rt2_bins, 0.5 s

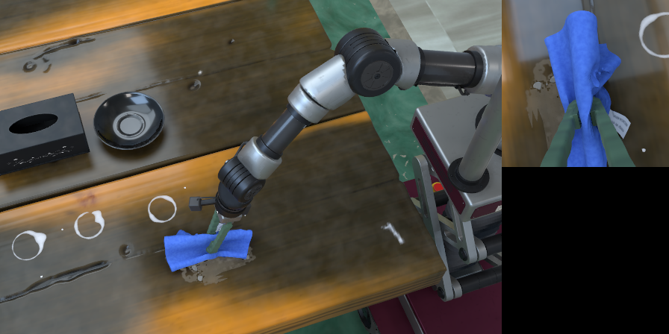R 49 715 783, -1 27 -96, 100 0 -1, 6. Camera -688 908 2354, 49 -19 -85, -32 -95 2

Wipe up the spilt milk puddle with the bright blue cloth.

0 129 118 128 128 128 128 236
